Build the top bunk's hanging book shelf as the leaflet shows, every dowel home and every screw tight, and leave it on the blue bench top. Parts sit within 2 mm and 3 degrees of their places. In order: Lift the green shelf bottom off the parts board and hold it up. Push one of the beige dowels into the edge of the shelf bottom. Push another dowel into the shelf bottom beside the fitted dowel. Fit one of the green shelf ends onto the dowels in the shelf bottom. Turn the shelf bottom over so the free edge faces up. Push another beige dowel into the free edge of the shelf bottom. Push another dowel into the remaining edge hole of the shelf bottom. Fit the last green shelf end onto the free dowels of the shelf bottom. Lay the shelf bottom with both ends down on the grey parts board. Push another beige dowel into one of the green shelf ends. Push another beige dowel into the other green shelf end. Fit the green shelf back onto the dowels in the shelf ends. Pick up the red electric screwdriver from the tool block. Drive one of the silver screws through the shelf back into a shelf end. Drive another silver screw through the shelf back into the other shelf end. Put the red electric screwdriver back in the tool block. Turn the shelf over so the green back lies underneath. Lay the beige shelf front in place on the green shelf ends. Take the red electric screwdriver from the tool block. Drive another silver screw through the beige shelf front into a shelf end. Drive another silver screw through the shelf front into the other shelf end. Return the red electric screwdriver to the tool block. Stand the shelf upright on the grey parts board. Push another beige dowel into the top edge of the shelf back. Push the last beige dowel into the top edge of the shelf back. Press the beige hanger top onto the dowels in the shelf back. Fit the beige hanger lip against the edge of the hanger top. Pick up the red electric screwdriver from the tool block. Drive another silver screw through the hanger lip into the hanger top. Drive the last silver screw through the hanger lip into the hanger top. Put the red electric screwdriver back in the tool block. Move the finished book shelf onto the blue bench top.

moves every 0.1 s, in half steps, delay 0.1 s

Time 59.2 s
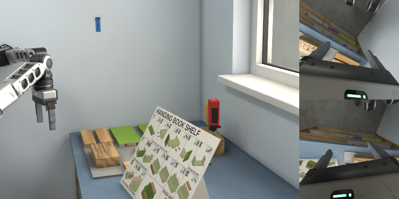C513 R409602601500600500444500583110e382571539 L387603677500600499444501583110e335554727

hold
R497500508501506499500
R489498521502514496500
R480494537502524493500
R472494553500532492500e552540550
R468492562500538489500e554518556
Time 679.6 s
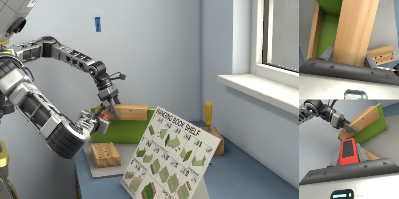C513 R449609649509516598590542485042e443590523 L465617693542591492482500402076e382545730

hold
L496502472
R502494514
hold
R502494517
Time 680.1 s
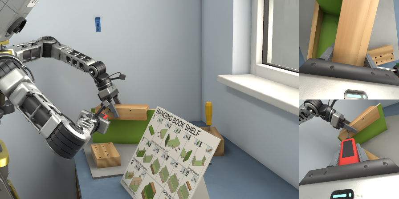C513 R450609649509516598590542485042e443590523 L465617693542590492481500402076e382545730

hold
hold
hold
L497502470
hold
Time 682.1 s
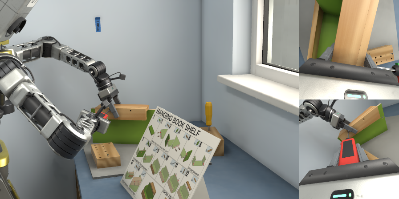C513 R450609650509516598590541485042e443590524 L465617693542591492481500402076e382545730

hold
R502494517
hold
hold
R502494517
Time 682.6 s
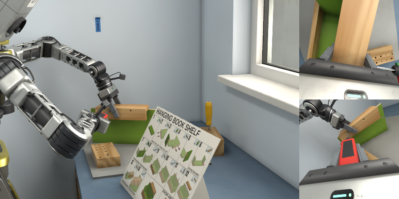C513 R450609650509516598590541485042e443590524 L465617693542591492481500402076e382545730

L496502469494504503500
R502494517
hold
R503494519
hold
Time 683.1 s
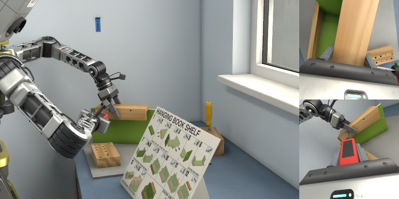C513 R450609650509516598590541485042e444590525 L465617693542591492481500402076e382545730

L496502466
hold
R503494519
hold
hold
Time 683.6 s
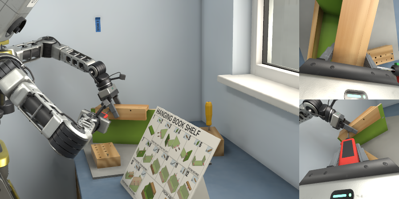C513 R450609650509516598590541485042e444590525 L465617693542591492481500402076e382545730

R502494520
hold
hold
hold
hold
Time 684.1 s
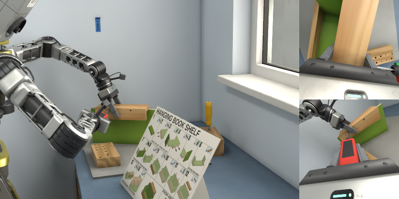C513 R450609651509516598590541485042e444590525 L465617693542591492481500402076e382545730

R502494520
L494502464
hold
R502494520
hold
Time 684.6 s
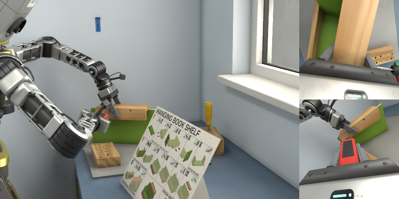C513 R450609651509516598590541485042e444591525 L465617693542591492481500402076e382545730

hold
R503494521
hold
hold
R502494520506502503500
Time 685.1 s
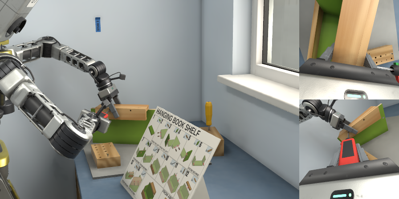C513 R450609651509516598590541485042e444590526 L465617693542591492481500402076e382545730

hold
R503492521
L496502463
hold
hold
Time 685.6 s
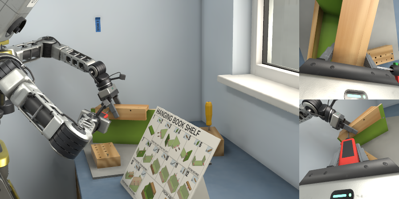C513 R450609651510516598590541485042e444591526 L465617693542591492481500402076e382545730

hold
R503494521
hold
hold
hold
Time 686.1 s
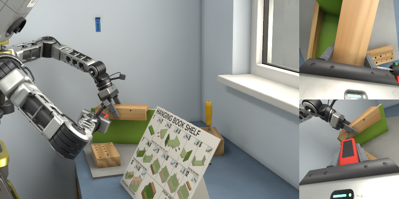C513 R450609652510516598590541485042e444591526 L465617693542591492481500402076e382545730

hold
hold
R503492519
hold
hold
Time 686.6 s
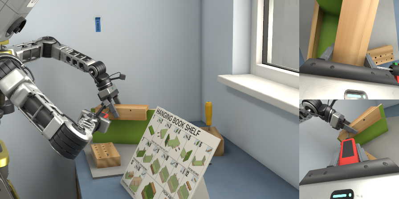C513 R450609652510516598590541485042e444591526 L465617693542591492481500402076e382545730

hold
hold
L494502464
hold
hold
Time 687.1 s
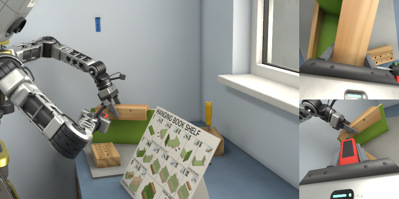C513 R450609652509516598590541485042e444591526 L465617693542591492481500402076e382545730

hold
hold
hold
hold
hold
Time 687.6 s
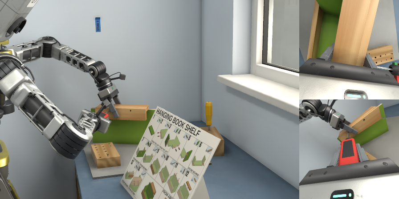C513 R450609652509516598590541485042e444591526 L465617693542591492481500402076e383545730

hold
hold
hold
hold
hold
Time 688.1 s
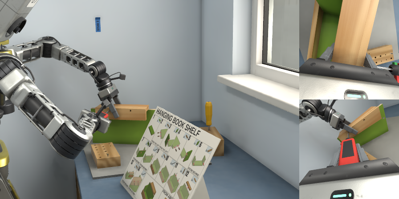C513 R450609652510516598590540485042e444591526 L465617693542591492481500402076e383545730

hold
hold
hold
hold
hold
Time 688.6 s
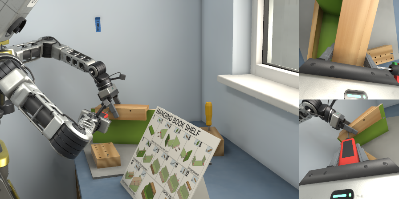C513 R450609652509516598590541485042e444591526 L465617693542591492481500402076e383545730

hold
hold
hold
hold
hold
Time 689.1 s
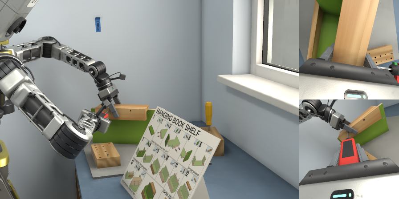C513 R450609652509516598590541485042e444591526 L465617693542591492481500402076e383545730

hold
hold
hold
hold
hold
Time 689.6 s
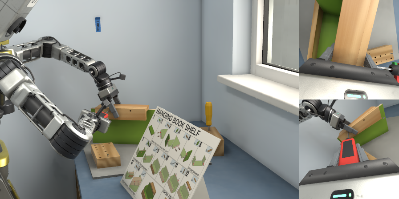C513 R450609652509516598590541485042e444591526 L465617693542591492481500402076e383545730

hold
hold
hold
hold
hold
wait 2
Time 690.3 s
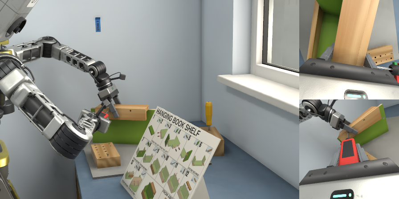C513 R450609652509516598590541485042e444591526 L465617693541591492481500402076e383545730

hold
hold
hold
hold
hold
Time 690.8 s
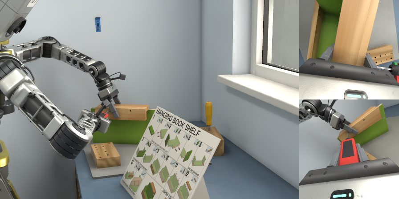C513 R450609652509516598590541485042e444591526 L465617693541591492481500402076e383545730

hold
hold
hold
hold
hold
hold
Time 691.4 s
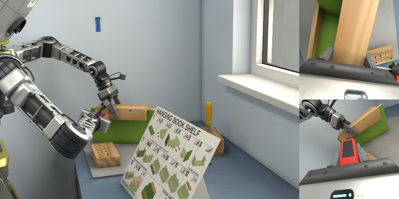C513 R450609652510516598590540485042e444591526 L465617693541591492481500402076e383545730

hold
hold
hold
hold
hold
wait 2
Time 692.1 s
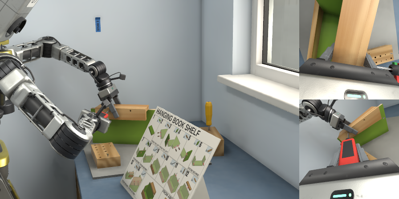C513 R450609652510516598590541485042e444591526 L465617693541591492481500402076e383545730

hold
hold
hold
hold
hold
hold
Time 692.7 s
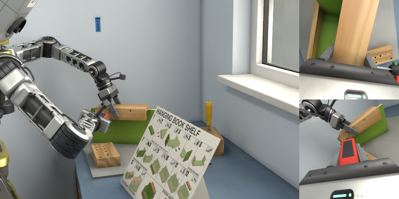C513 R450609652510516598590541485042e444591526 L465617693541591492481500402076e383545730

hold
hold
hold
hold
hold
hold
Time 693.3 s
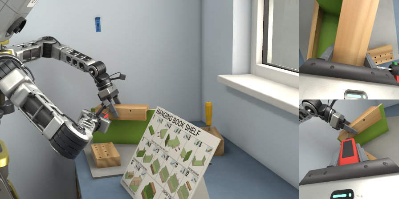C513 R450609652509516598590541485042e444591526 L465617693541591492481500402076e383545730

hold
hold
hold
hold
hold
hold
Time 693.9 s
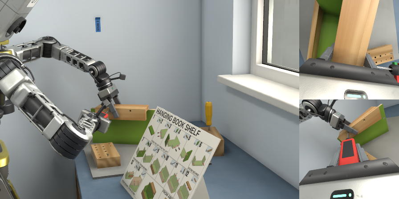C513 R450609652510516598590541485042e444591526 L465617693541591492481500402076e383545730

hold
hold
hold
hold
hold
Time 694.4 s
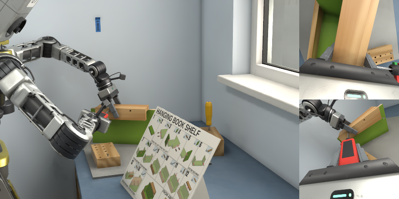C513 R450609652509516598590540485042e444591526 L465617693541591492481500402076e383545730

hold
hold
hold
R502494514 L495502474
R502496511503502503500 L497500481497500500500
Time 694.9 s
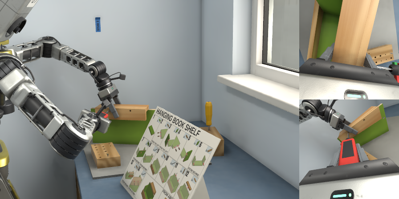C513 R450609652509516598590541485042e444591526 L465617693541591492481500402076e383545730

R502498509 L498500489
R503500506 L497500497499498499500
R504502504501502501500 L498498504
R503502500 L498498510500496497516
R500502489499502501500 L500498511
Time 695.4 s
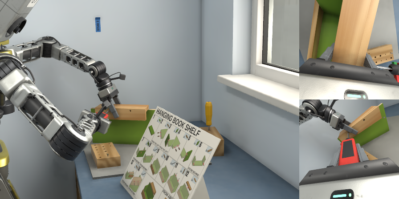C513 R450610652509515598589542486042e443592526 L465617693542591492481500402081e382545730

R498500474
R499500463494504508500
R496496463492506518500 L503498497
R500492476486508529500 L516500496
R505490487480510540500 L531500493
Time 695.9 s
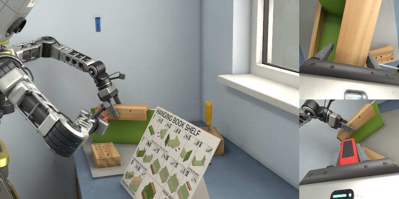C513 R449609644511523597582552478042e444585520 L466617694543590493482500402092e382546730

R512490492475514550500 L539500492
R510492491471516554500 L539500492
R506490489471518554500 L537500493501498501500
R509488489471520554500 L534500493
R507486490472524553500 L521500494500500500500
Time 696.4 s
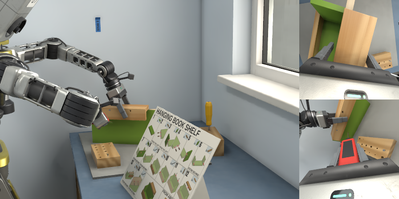C513 R452607641507551585544575451042e454565524 L477617692542591493483500401092e391547725

R509486489470528550500 L507500499499500499460
R506486489470532547500 L499500501500500500460
R509486489468536545500 L499500501500500500460
R509488489469536543500 L500500503500500500460
R508486488467538541500 L500500503500500500460
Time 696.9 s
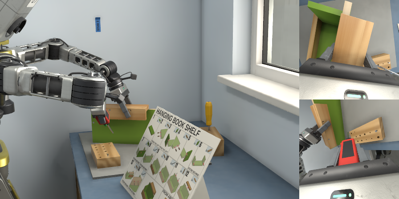C513 R454604638502576565493565424042e460556531 L477617691542590492483500401076e392547724

R508486488467540538500e520468536 L500500503500500500460
R508484488467542535500e518466540 Le501500499
R509484486466546531500e515470543
R509484486465548527500e514468544
R510484488464548523500
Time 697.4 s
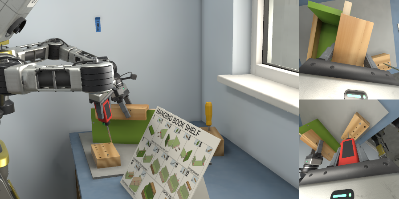C513 R456600634497592538444530423042e464548542 L477617691542591492483500401076e392547724

R508484488465546521500
R506486489471540519500
R505490490477534516500
R505506493483522511500
R502520496491512505500
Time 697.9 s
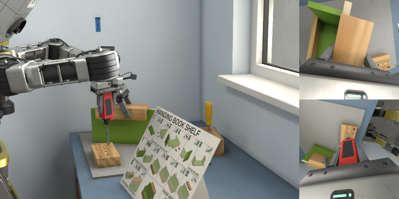C513 R458598632490598516418501443042e466544551 L477617691542590492483500401076e392547724

R500518500497504503500
hold
hold
hold
hold
